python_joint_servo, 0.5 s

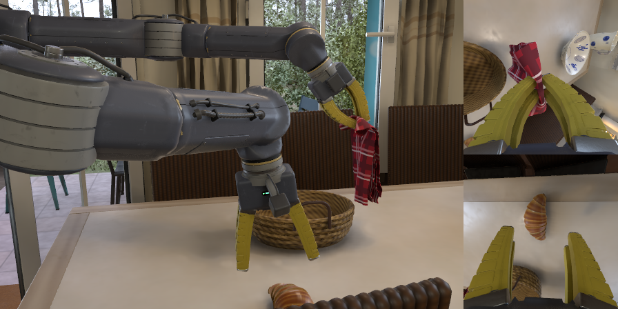R joints 73 41 -87 91 -135 90 121, 657 -249 884, 15 4 -99, -99 9 -14, 91. L joints 87 7 -91 34 -124 62 105, 944 119 1042, 60 -5 -80, 80 0 60, 3. Camera 503 -939 1225, 11 97 -22, 99 -12 -2
right.servo_j([1.276, 0.709, -1.516, 1.589, -2.356, 1.569, 2.106])
right.gripper.move(0.091)
left.servo_j([1.521, 0.124, -1.589, 0.600, -2.158, 1.087, 1.838])
left.gripper.move(0.003)

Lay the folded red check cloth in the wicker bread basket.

left.servo_j([1.477, 0.162, -1.608, 0.686, -2.196, 1.067, 1.915])
left.gripper.move(0.001)
